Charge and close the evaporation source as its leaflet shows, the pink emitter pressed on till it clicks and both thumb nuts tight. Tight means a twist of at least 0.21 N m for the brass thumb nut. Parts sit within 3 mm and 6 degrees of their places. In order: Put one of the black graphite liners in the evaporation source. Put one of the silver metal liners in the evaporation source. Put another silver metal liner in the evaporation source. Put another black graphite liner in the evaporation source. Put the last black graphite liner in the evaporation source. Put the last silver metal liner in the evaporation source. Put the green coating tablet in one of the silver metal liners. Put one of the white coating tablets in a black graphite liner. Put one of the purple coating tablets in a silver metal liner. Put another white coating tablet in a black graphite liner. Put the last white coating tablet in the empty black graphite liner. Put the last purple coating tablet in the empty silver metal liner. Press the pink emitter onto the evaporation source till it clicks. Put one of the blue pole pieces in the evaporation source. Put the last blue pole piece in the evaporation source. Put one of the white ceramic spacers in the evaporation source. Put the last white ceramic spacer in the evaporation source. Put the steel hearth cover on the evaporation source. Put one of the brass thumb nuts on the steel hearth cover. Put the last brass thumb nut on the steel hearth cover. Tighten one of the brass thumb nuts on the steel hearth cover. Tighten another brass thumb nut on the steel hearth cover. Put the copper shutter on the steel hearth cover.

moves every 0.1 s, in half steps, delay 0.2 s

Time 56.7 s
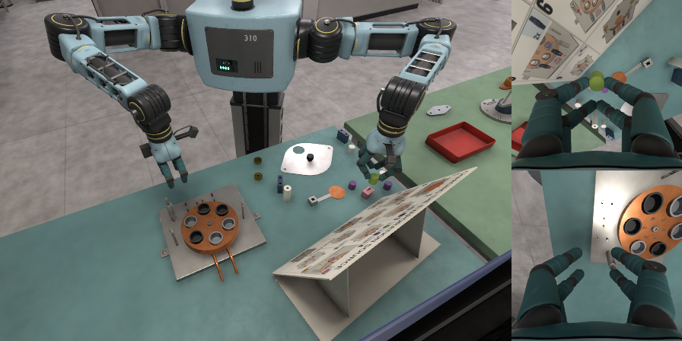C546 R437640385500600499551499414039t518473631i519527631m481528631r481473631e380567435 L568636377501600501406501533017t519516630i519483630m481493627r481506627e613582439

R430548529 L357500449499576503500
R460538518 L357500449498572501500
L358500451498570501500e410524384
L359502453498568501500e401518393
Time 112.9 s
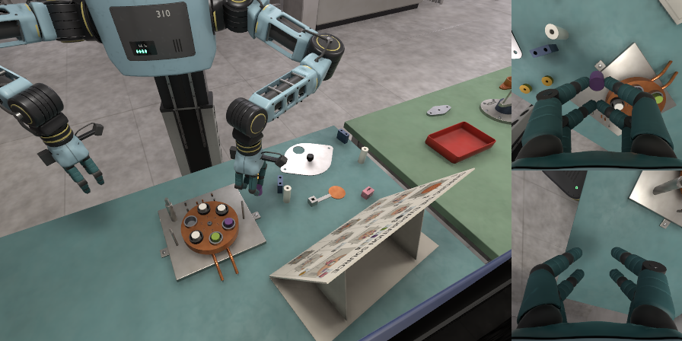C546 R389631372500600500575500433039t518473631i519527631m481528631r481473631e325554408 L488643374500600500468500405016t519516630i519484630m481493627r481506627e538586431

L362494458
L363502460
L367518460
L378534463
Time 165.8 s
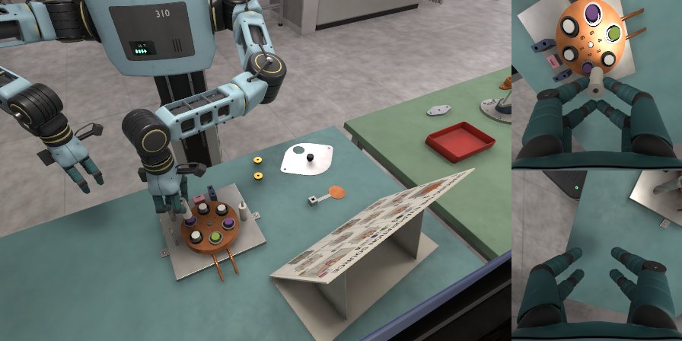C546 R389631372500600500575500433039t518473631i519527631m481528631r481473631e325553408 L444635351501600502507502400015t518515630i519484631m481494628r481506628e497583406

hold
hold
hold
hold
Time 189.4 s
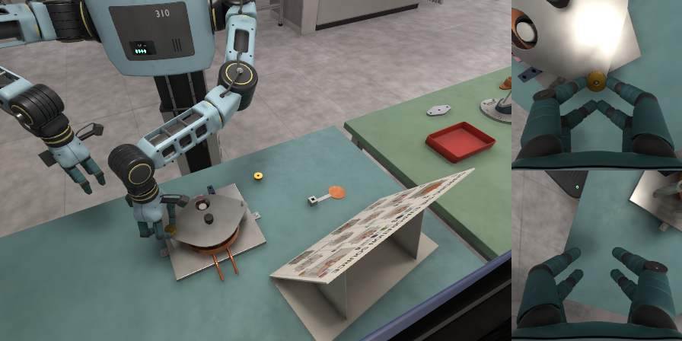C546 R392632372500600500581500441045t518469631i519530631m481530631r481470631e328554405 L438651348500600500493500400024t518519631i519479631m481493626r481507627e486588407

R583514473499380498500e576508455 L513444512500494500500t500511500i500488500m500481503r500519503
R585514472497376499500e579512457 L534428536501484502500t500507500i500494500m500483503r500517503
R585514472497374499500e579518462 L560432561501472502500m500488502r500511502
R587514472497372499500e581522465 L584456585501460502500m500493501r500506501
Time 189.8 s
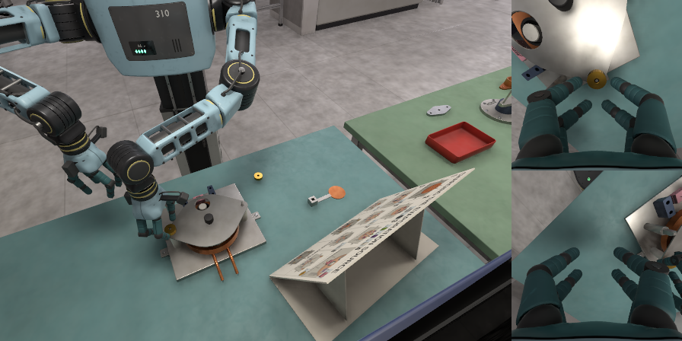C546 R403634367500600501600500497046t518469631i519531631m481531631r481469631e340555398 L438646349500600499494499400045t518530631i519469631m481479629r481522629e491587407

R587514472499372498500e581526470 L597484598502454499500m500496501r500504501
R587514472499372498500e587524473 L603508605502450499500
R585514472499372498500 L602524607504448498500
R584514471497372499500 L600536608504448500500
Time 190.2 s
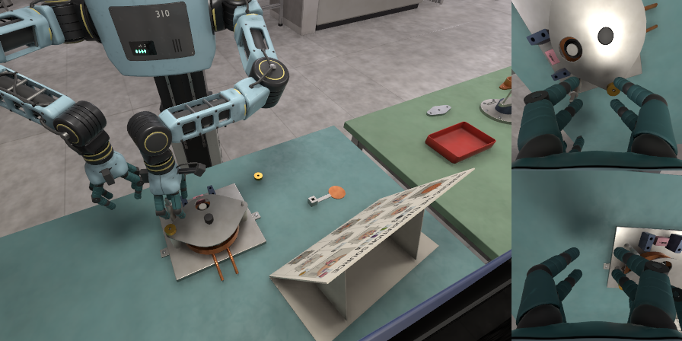C546 R417636362500600501577500563046t518469631i519531631m481531631r481469631e353559393 L451640361500600498516498401046t518531631i519469631m481470630r481530631e512590413

R584516471497372499500 L599542607504448500500
R582518472497372499500e593532493 L598546605504446500500
R580520473497374499500e592536500 L598548605504446500500
R574526473497378499500e590536506 L597552603504446498500
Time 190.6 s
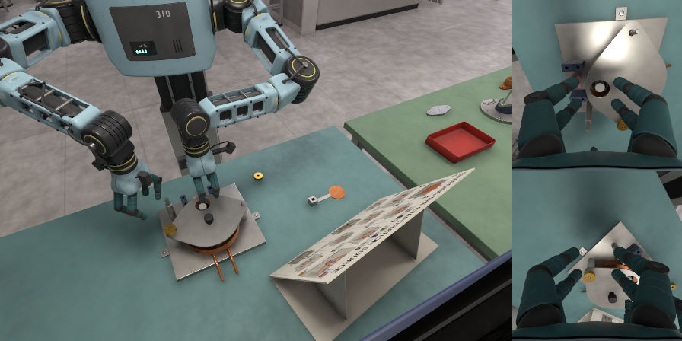C546 R431639357499600501516499599046t518469631i519531631m481531631r481469631e368564391 L467645378500600498543499410046t518531631i519469631m481469631r481531631e530594427

R567530477499388498500e587536512 L595556602502448499500
R549530482499412498500 L591562599502450499500
R532530488496438497500 L586568593502452499500
R515522495496466497500 L568570575502462499500
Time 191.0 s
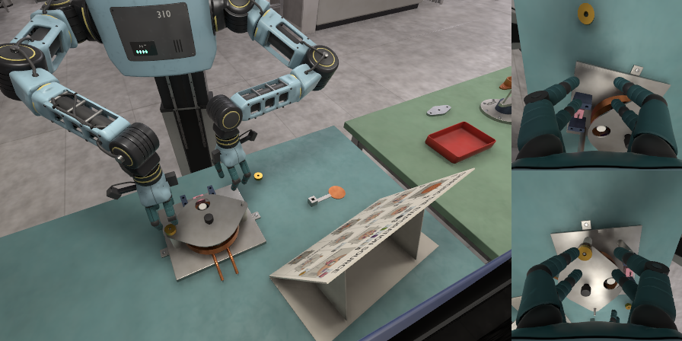C546 R444644352499600501447498585046t518469631i519531631m481531631r481469631e382569392 L485655396500600499570499429046t518531631i519469631m481469631r481531631e544592445

R504510498497484499500 L547566552502472499500
L524546530
R497500499
L504508507
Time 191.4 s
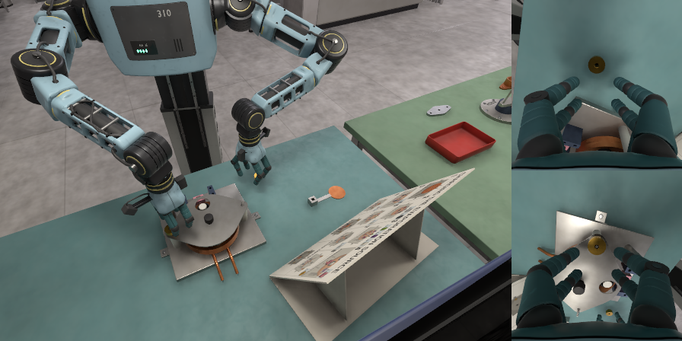C546 R446647351500600500435500576046t518469631i519531631m481531631r481469631e385571392 L494665405500600500582500442046t518531631i519469631m481469631r481531631e549590455

hold
hold
hold
hold
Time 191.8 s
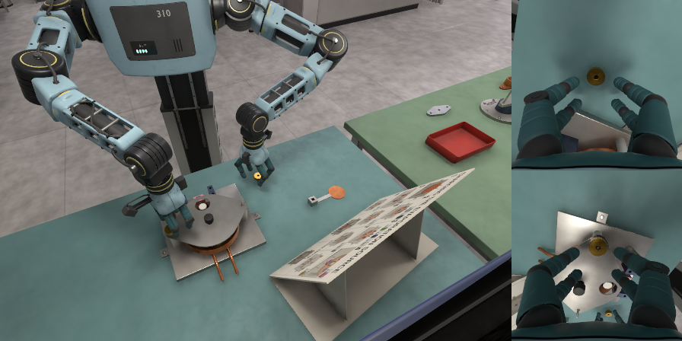C546 R446647351500600500435500576046t518469631i519531631m481531631r481469631e385572393 L495667406500600500583500444046t518531631i519469631m481469631r481531631e549590456

hold
R495500503 L496498502
R493500504
L496498502
hold
R496498502
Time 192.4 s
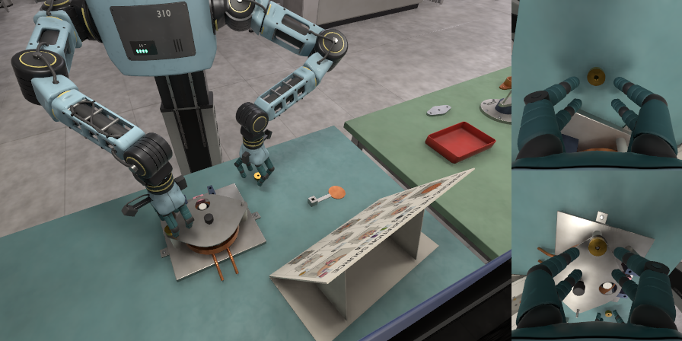C546 R446647351500600500435500576046t518469631i519531631m481531631r481469631e384571392 L495667406500600500583500444046t518531631i519469631m481469631r481531631e549590456

hold
hold
R498514501t500511500i500490500m500490500r500511500 L497516504t500490500i500510500m500510500r500489500
R496528502t500512500i500488500m500488500r500512500 L497530504500498500500t500489500i500512500m500511500r500488500
R496528502499500498500t500512500i500488500m500488500r500512500 L497530504t500489500i500512500m500511500r500488500
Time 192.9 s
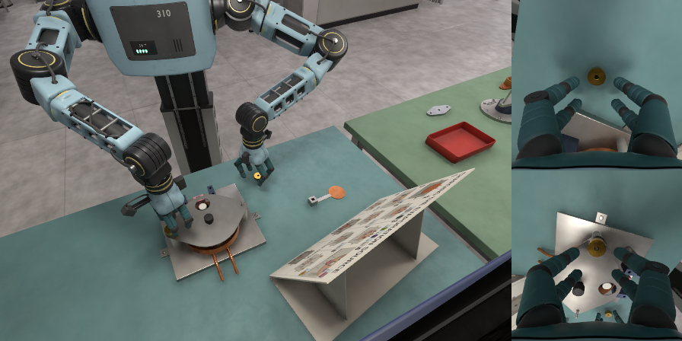C546 R446647351500600500435500576042t518471631i519529631m481529631r481471631e384572392 L495667406500600500583500444042t518529631i519471631m481471631r481529631e549590456

Rt500506500i500494500m500495500r500506500 Lt500499500i500502500m500501500r500498500
Rt500501500i500501500m500495500r500505500 Lt500496499i500507498m500507498r500493498
Rt500504499i500495499m500496499r500504499 Lt500491497i500514495m500513496r500487495
R497502504t500509497i500487496m500489496r500511496 Lt500487495i500518493m500518493r500482493
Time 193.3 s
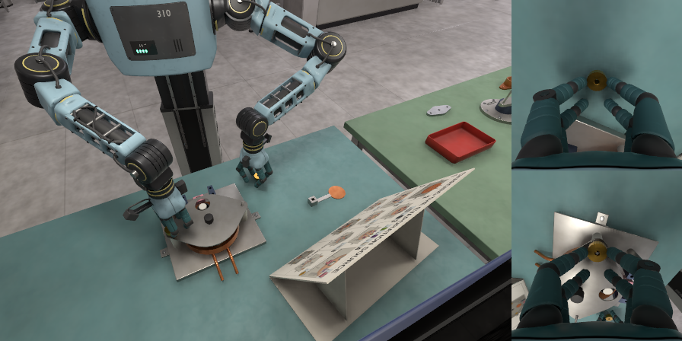C546 R446651351500600500435500576025t518481632i519521631m481518631r481482631e385574393 L495671407500600500583500444025t518521631i519479631m481480630r481519631e548592455

Rt500513495i500480493m500484493r500516493 Lt500488496m500513495r500487495
Rt500514494i500480492m500485493r500515493 Lt500487496i500519493m500509497r500492497
Rt500515495i500479492m500490496r500510495 Lm500505498
Rt500514495 Lm500505498
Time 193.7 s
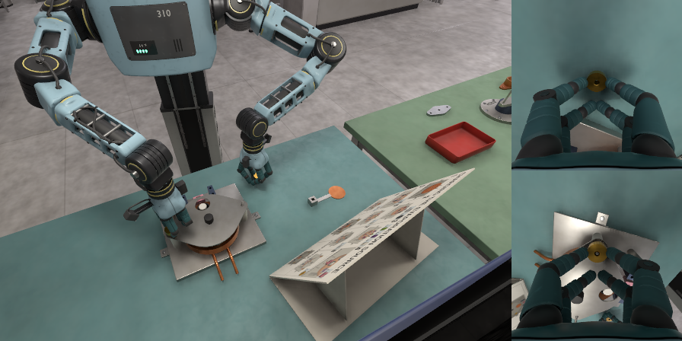C546 R446651351500600500435500576022t518482631i519520631m481506627r481494627e385574393 L495671407500600500583500444022t518519630i519481630m481493626r481506626e548592456

hold
L497486499500498500500
L496466493500492500500
L495442473500476500500
L491424446500454500500
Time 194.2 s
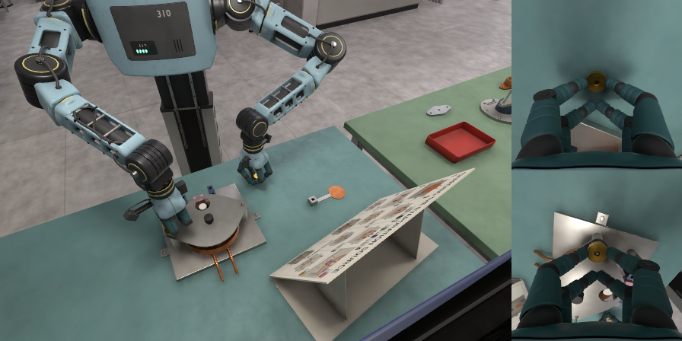C546 R446651351500600500435500576021t518482631i519520631m481506627r481494627e385574393 L495670406500600500583500445022t518518630i519480630m481493626r481506626e548591455

L488416419500438500500
L484416398500428500500
L483418387500424500500e461508419
L482422381500422500500
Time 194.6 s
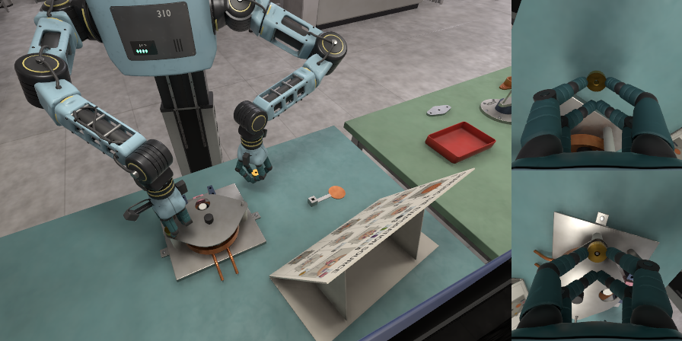C546 R446651351500600500435500576021t518482631i519520631m481506627r481494627e385574393 L494659397500600500595500467022t518518630i519480630m481493626r481506626e546592449

L481430379499422498500
L480442382499422498500
L483464396499428498500
L485492422497440499500
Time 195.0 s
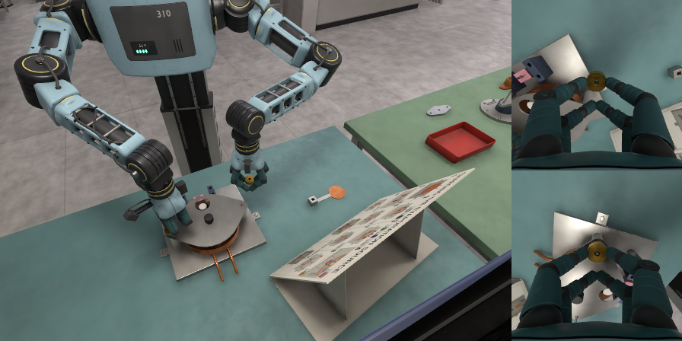C546 R446651351500600500435500576021t518482631i519520631m481506627r481494627e385574393 L491647378500600501599500511022t518518630i519480630m481493626r481506626e538593435

L491510451497458499500
hold
hold
hold
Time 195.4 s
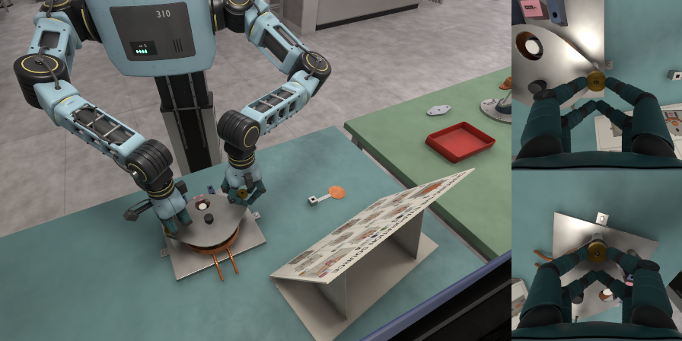C546 R446651351500600500435500576021t518482631i519520631m481506627r481494627e385574393 L489646365500600501591500541022t518518630i519480630m481493626r481506626e531594428

hold
hold
L497502504
L496504502500500500500
L496508502
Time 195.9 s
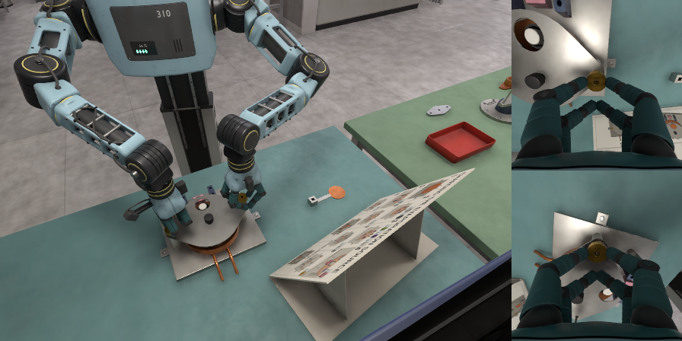C546 R446651351500600500435500576021t518482631i519520631m481506627r481494627e385574393 L489646364500600500590500543022t518518630i519480630m481493626r481506626e531594428

L496510502503500501500
L497512504
L497512504
L497512504
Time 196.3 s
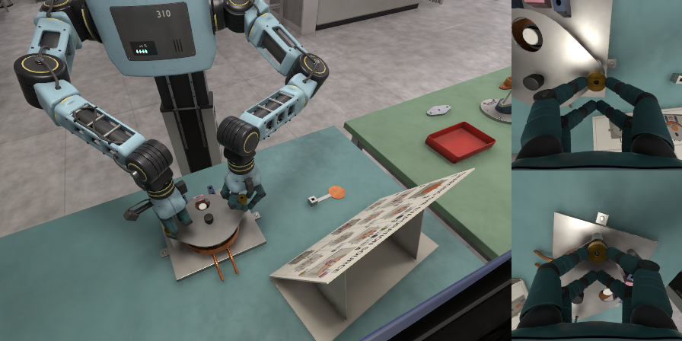C546 R446651351500600500435500576021t518482631i519520631m481506627r481494627e385574393 L489648364500600501590500544022t518518630i519480630m481493626r481506626e531595428

L496512502
L496512502
L497512504
L499510503
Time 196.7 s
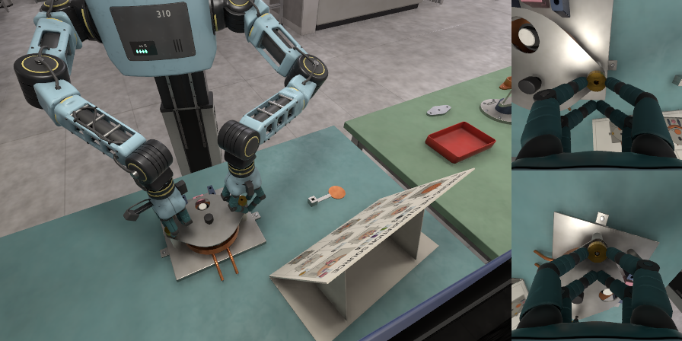C546 R446651351500600500435500576021t518482631i519520631m481506627r481494627e385574393 L489650364500600501590500544022t518518630i519480630m481493626r481506626e530595428

hold
hold
L498498501
hold
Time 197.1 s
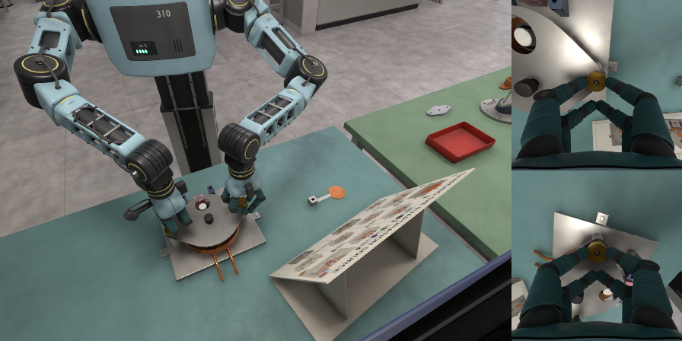C546 R446651351500600500435500576021t518482631i519520631m481506627r481494627e385574393 L489651364500600502590500543022t518518630i519480630m481493626r481506626e530596428

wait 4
R500498500500522500500t500516494i500476490m500491495r500510495 L494498501499520498500t500486495i500524490m500509496r500491495
R500498496500548500500t500517494i500475489m500489494r500512494 L491498500499546498500t500478490i500534482m500519489r500481488
R503498489500586500500i500474488 L484498499500586500500t500477489i500536480m500520487r500480487
R503498485499620498500 L479498499500618500500t500476489i500536480m500521487r500479487
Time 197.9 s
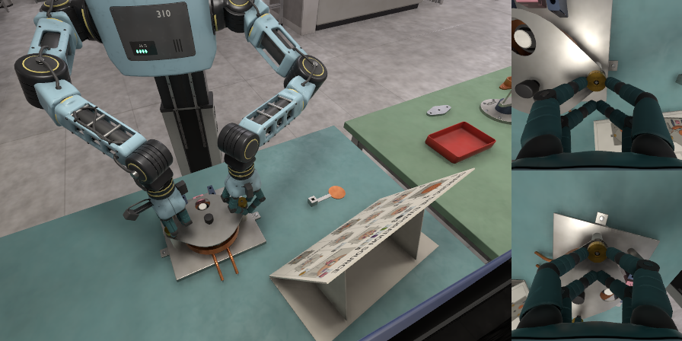C546 R446651350500600500442500582021t518482631i519519631m481506627r481494627e385574393 L489651364500600501594499535021t519518630i519481630m481494626r481505626e530595428

R500498482499642498500i500474489e523504506 L474498502500640500500
R496498479499652498500i500475489m500490495r500511495e522502507 L474498506500648500500
R492498479500656500500e522502509 L475498513500652500500
R486498480500656500500t501515494i499476490m500491495r500510495e514506506 L477500516500654500500t500477490m500520488r500480488
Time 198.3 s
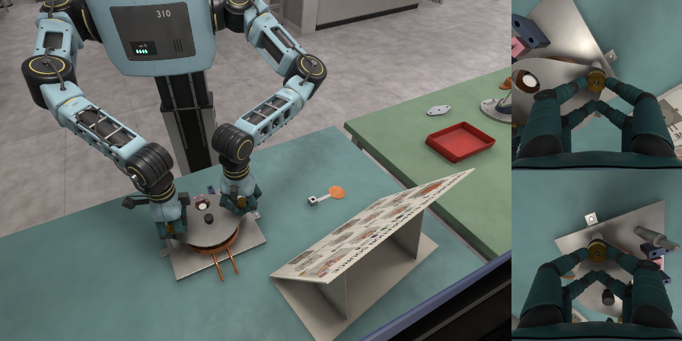C546 R447651347500600500521500598021t518482631i519520631m481506627r481495627e388575394 L485651364501600501590500456021t519518630i519481630m481495626r481505626e529593426

R480500483500658500500e509502504 L481500521500654500500
R478500487499658498500i499477490m500491496r500509495 L485498523500654500500i500535481m500519488r500481488
R476498492499658498500 L489498526500654500500
R474498498499658498500t500514495m500492496 L494500528500654500500
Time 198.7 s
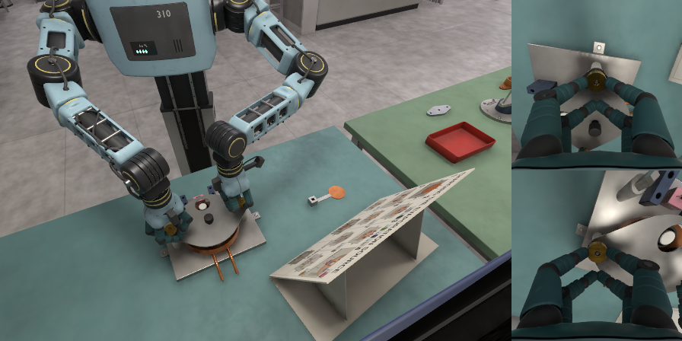C546 R444651344500600499589500546021t519482631i519520631m481506627r481495627e389575394 L482651367501600500525500403021t519518630i519481630m481494626r481505626e530591426

R472498503500656500500e478494493 L500500527500654500500t500478491i500534482m500518489r500482489
R472500507500656500500e478488493 L506500526500654500500
R475500513500658500500e477484494 L510500524500654500500
R478500518499658498500 L515500521502656499500t500479491i500533483
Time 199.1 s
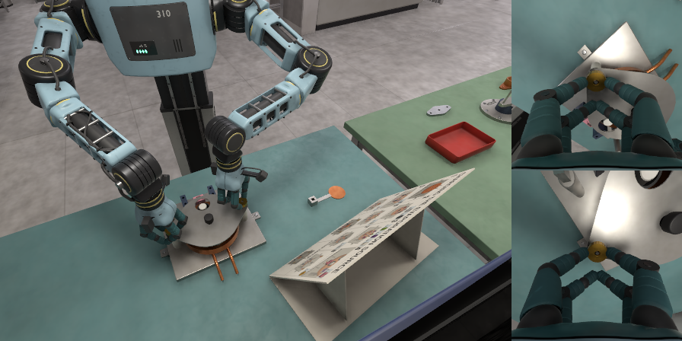C546 R441651344500600499596500471021t519482631i519520631m481506627r481495627e385574393 L482651371501600499452500413021t519518630i519481630m481494626r481505626e534588427

R481500521501658497500 L519500515502656499500m500517490r500483489
R485500523501658497500e481486494 L522500511502656499500
R490500525502658499500 L523500506501654502500t500480492i500532484r500484490
R498500526502658499500 L522500500501654502500m500516491
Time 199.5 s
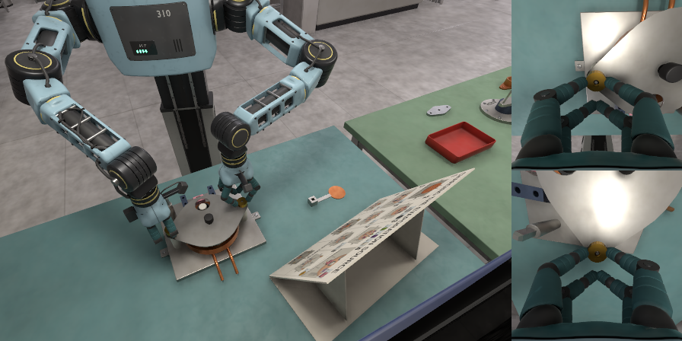C546 R438651347500600499528499404021t519482631i519520631m481506627r481495627e380571392 L486651373500600499400500491021t519518630i519481631m481494626r481505626e537585429

R502500526500658500500 L522500495500654500500
R507500523500658500500e503492501 L520500490500654500500
R511500521500658500500e512490501 L515500486500656500500
R515500517499658498500e519488502 L513500482500656500500
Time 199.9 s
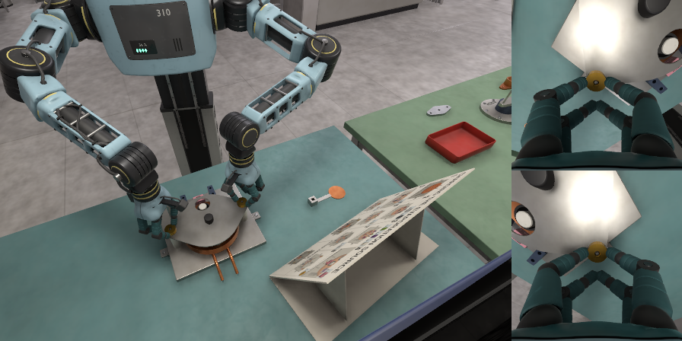C546 R439651351500600500444500417021t519482631i519520631m481506627r481495627e379569391 L490652372499600499428500570021t519517630i519480631m481494627r481505626e539583431

R518500513499658498500 L507500478500656500500t500481492i500531485m500515491r500485491
R520500508499654498500 L503500479499650498500
R516500505502628499500 L497500481499626498500
R513500503502596499500 L497500486499596498500
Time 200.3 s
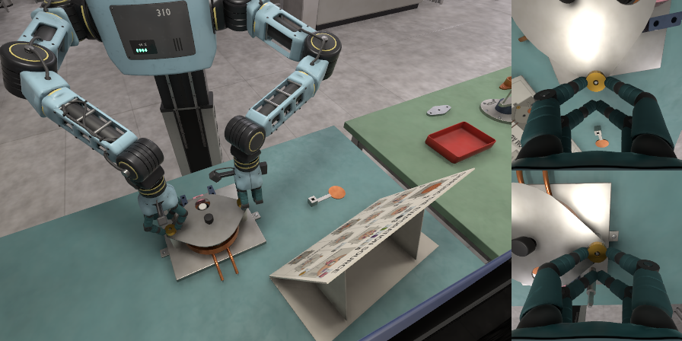C546 R442651352500600499402500479021t519482631i519520631m481506627r481495627e382567392 L491652369499600500496500600021t519517630i519480631m481494627r481505626e538581429

R505498502500558500500 L496500493500558500500
R501500502500530500500
hold
hold
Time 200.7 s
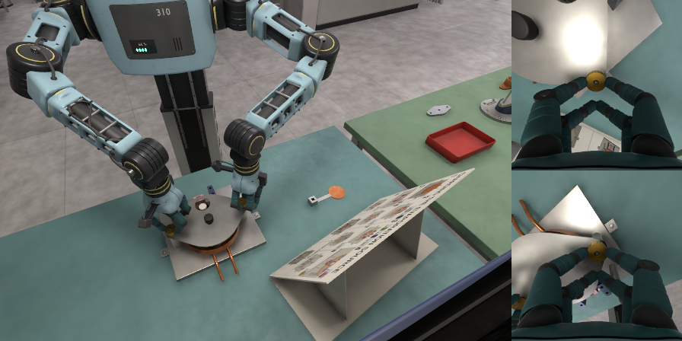C546 R443651352500600500402500521021t519482631i519520631m481506627r481495627e384568392 L491652367499600501537500593021t519517630i519480631m481494627r481505626e536580427

hold
L496500502501500497500
hold
hold
L499500503
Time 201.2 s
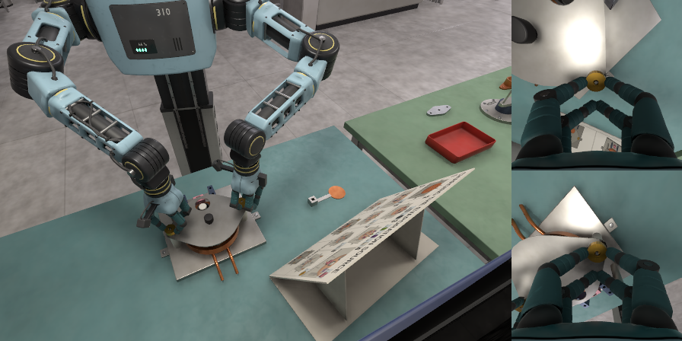C546 R443651352500600500403500523021t519482631i519520631m481506627r481495627e384568392 L491652367499600501538500592021t519517630i519480631m481494627r481505626e536580427

R496498502500498500500t500507498i500488496m500496498r500504498 Lt500491497i501516494m500508496r500492496
R495498503500496500500t500501500i500501500m500501500r500501500 L499500503500496500500t500501500i500501500m500499500r500499500
R495498503500492500500t500498500i500502500m500502500r500498500 L499498503500492500500t500502500i500498500m500498500r500502500
R495498503500490500500t500496500i500504500m500504500r500496500e504496500 L498498505500488500500t500504500i500496500m500496500r500504500
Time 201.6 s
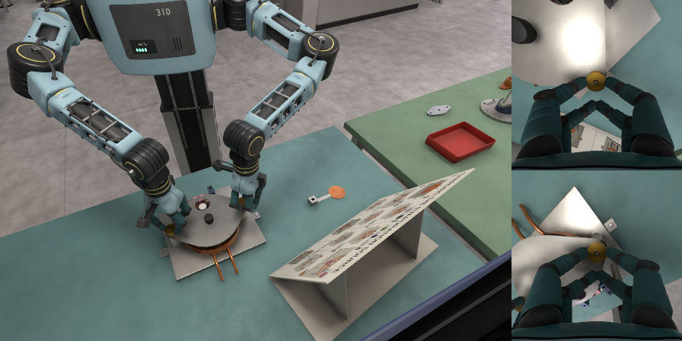C546 R443651352500600500402500522023t519481631i519520631m481507627r481494627e384568392 L491652367499600501538499593023t519518630i519479631m481493627r481505627e536580427

R495498503500478500500t500492500i500508500m500512502r500487502 L499498507499478498500t500507500i500493500m500489502r500513502
R493496504500460500500t500492500i500506500m500514503r500485503 L498496510499460498500t500507500i500493500m500486503r500515503
R488494504500432500500t500497500i500502500m500512503r500486503 L497494513500432500500t500503500i500498500m500487503r500514503
R481496503500400500500m500508502r500491502 L497496520500396500500m500491502r500509502
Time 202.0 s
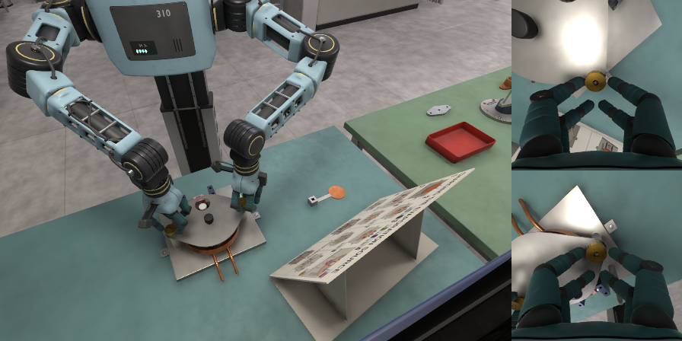C546 R443651352500600500401500511037t519473631i519527631m481517629r481484629e383567392 L491651368499600501527499596036t519525630i519473631m481484629r481516629e537581428

R477498498500376500500m500505501e483502497 L494496523500370500500r500506501
R477498494500362500500r500497500 L490498525499354498500t500500501m500497501
R479498490500356500500m500502500r500498500 L485498523500348500500i500501500r500502501
R482498487500354500500 L481498521500344500500
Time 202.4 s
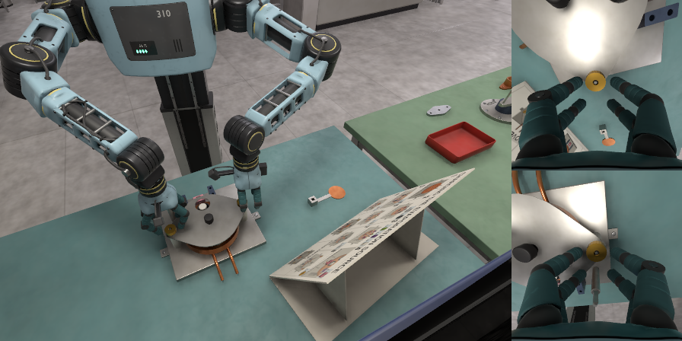C546 R440651352500600500413500451037t519473631i519526631m481525631r481476631e380567391 L491651371499600500464500593036t519526631i519473631m481475631r481525630e538582430

R485498483500354500500e497514499 L477498516500344500500m500499500e497506499
R488500481500354500500e505514502 L474500511500344500500e492510493
R494498479500354500500e511514503 L473498505499344498500
R498498479500354500500e516514505 L473498500499344498500
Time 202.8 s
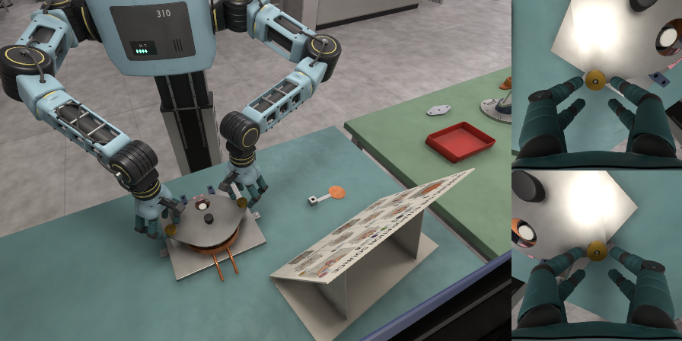C546 R438651349500600500476500403037t519473631i519526631m481526631r481474631e379569391 L488651373499600500405500532036t519526631i519474631m481474631r481526631e538584430

R502498481498354501500 L475498495499344498500
R505500484498354501500 L476500492500344500500
R511500486500354500500 L478500487498344501500
R514500488500354500500 L482498482498344501500
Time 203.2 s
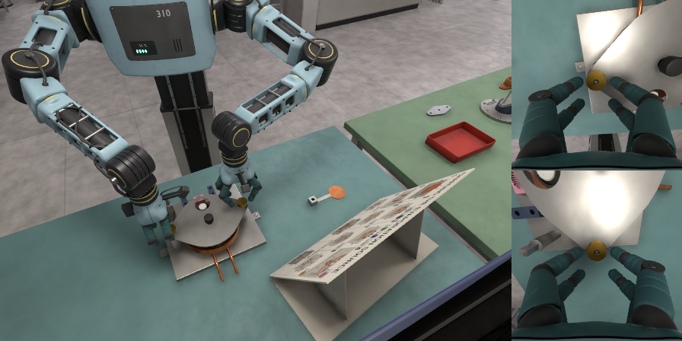C546 R438651345500600499563500422037t519473631i519526631m481526631r481474631e381571392 L484651372501600500421500439036t519526631i519474631m481474631r481526631e536586428

R518500491500354500500e537514510 L487498480500344500500
R520498494498352501500 L493498477500344500500
R521498501498352501500 L500500478499344498500
R521498505498354501500 L503500479499344498500
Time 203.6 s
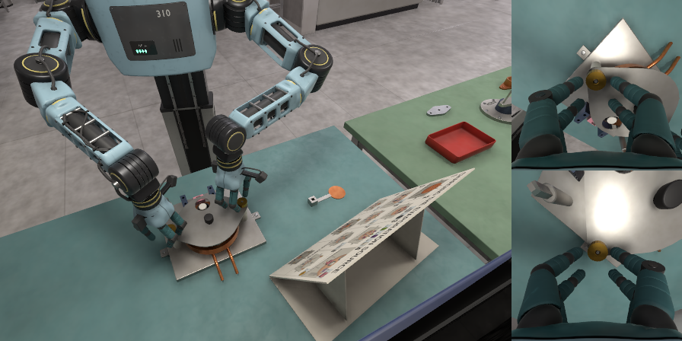C546 R441651343500600500598500482037t519473631i519526631m481526631r481474631e386574393 L482651369501600500485500401036t519526631i519474631m481474631r481526631e532589426

R519500511500354500500 L508500480499344498500
R518500513500354500500e520504508 L513502482500344500500
R515502517500354500500 L517502485500344500500
R510502520498354501500 L521502492500344500500
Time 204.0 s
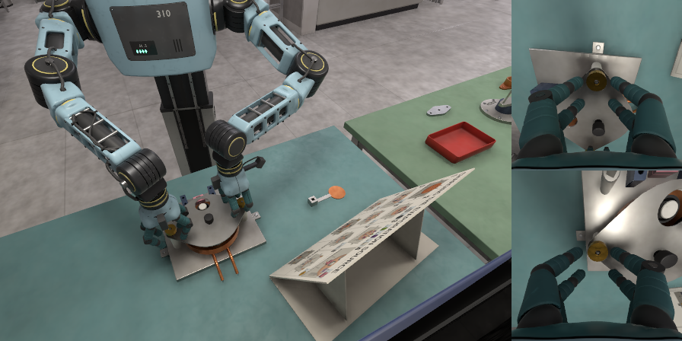C546 R445651344500600500580500560037t519473631i519526631m481526631r481474631e389575394 L483651365501600501566500425036t519526631i519474631m481474631r481526631e530592425

R507502523498354501500 L523500497499346498500
R502500526500354500500e489498497 L523498502499346498500
R498500526500354500500e488494495 L521498505499360498500
R492498524500354500500 L517500507500388500500
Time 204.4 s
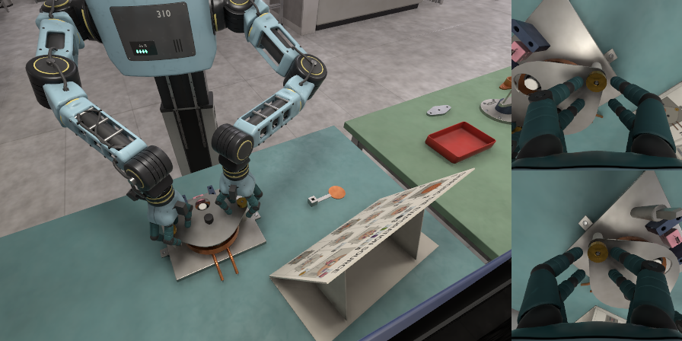C546 R447651347500600499510501599037t519473631i519526631m481526631r481474631e388575394 L487652364500600501600500503036t519526631i519474631m481474631r481526631e530595427

R491498522500368500500 L510500506500424500500
R491498518500392500500 L505500504500458500500
R493498513500426500500
R493498508500458500500
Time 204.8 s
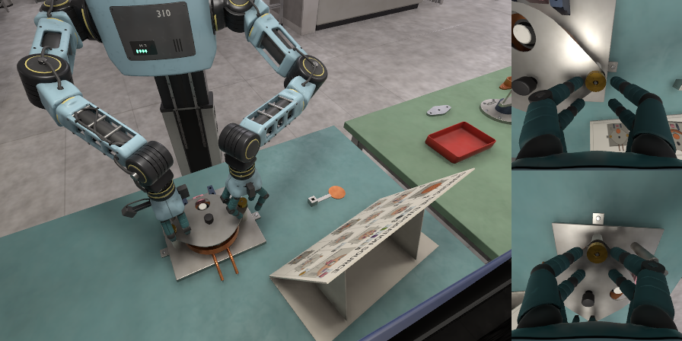C546 R446651351500600500440500580037t519473631i519526631m481526631r481474631e385574393 L489652365500600501586500551036t519526631i519474631m481474631r481526631e530596429

hold
hold
hold
hold
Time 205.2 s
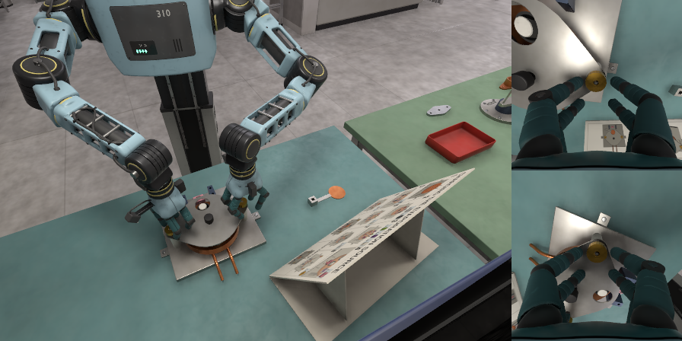C546 R445651351500600500426500567037t519473631i519526631m481526631r481474631e384574393 L490652365500600501584499554036t519526631i519474631m481474631r481526631e531596429

R499500503500504500500t500507499i500494500m500495500r500505500 L495496503497502499500t500493500i500506500m500506500r500494500
R499500503500506500500t500504499i500497499m500497499r500503499 L494496501497506499500t500496499i500503499m500503499r500496499
R499500503500508500500t500511497i500484496m500485496r500515496 L494498501497508499500t500489497i500516496m500516496r500483495
R498500501500512500500t500504500i500496500m500496500r500504500 L494498501499512498500t500495500i500504500m500504500r500495500
R501500497500528500500t500498501i500502501m500498501r500502501 L493498499500528500500t500501500i500498501m500502501r500497501
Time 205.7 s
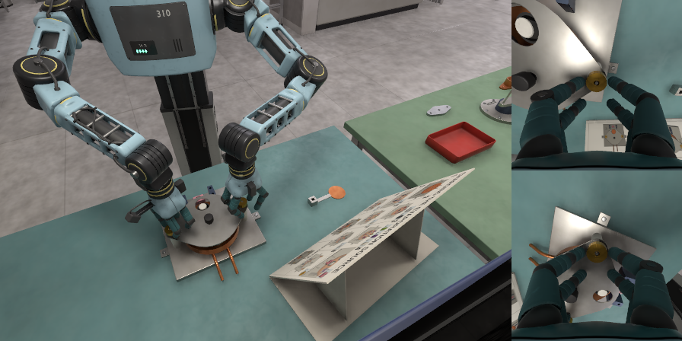C546 R446652351500600500427500569028t519478631i519522631m481522630r481478630e384575393 L489652365500600500585500552027t519521631i519478631m481478630r481522631e531596429

R503498496500550500500m500500502r500500502 L490498498500550500500m500501502r500500502
R504500491500584500500m500498501r500502501e522498507 L483500497500586500500t499498500i500501500m500501501r500500501
R504500487499614498500t500502500i500497500m500499500r500501500 L479500499500618500500t500488496i500517494m500514494r500486494
R503498480497632499500t500513496i500482494m500485494r500515494 L475498504500640500500t500479492i500530487m500526487r500473486
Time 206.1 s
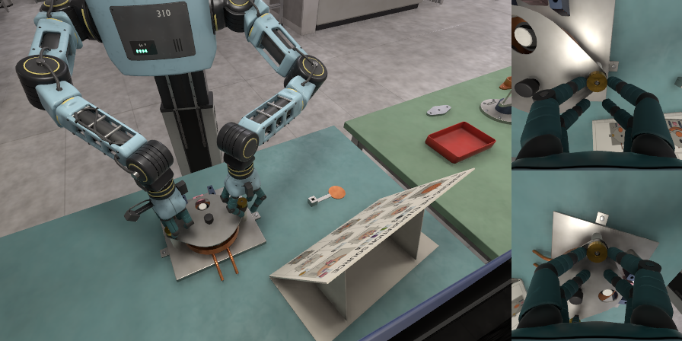C546 R446652351500600500441500581028t519478631i519522631m481517631r481483631e386575393 L488651364500600500593500535027t519522631i519478631m481483631r481516631e530595428

R501496479499642498500t500522491i500469485m500472485r500528485 L474498506500650500500t500474488i500535481m500531481r500469480
R494498480500644500500t500503499i500493498m500496499r500504499 L474498511500654500500m500522486r500478485
R490498480500646500500t500511496i500479492m500491496r500509496e521504510 L477498516500656500500t500475488i500535480m500522485r500478485
R485498483500646500500t500520491i500467483m500479488r500521488e516500505 L481496521500656500500
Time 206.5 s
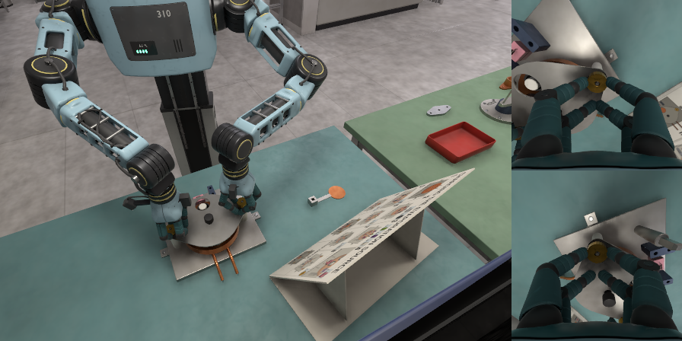C546 R447652347500600500510500599021t519482630i519520631m481506626r481495626e389576394 L485652364500600500592500461020t519519630i519482630m481494627r481504626e530593426

R481496485500646500500t500523489i500464480m500476484r500524484 L485496523500656500500
R478496489499646498500t500524489i500464479m500476484r500524484 L489498526500656500500
R476496492500648500500 L494498528500656500500
R474496498500648500500t500523490i500464480m500477485 L500498527500656500500
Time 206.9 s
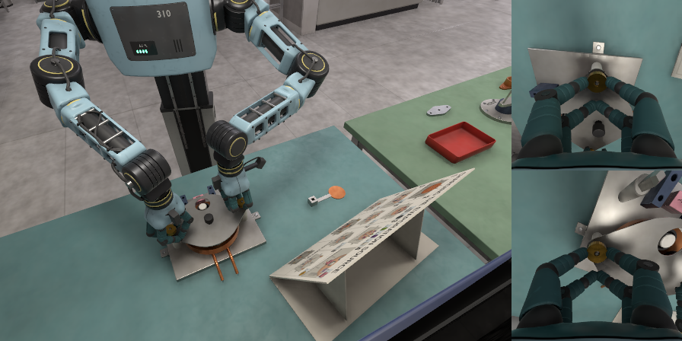C546 R445652344500600500585500552021t519482630i519519631m481505627r481495627e390576394 L482652368500600500518500402020t519518630i519482630m481494626r481504626e531591426

R474498502500648500500r500523485e481492494 L505498527502656499500
R474498506500646500500e477484494 L510496524502656499500
R477496512500646500500 L514498520500658500500
R479496515499646498500i500466481 L517498516500658500500
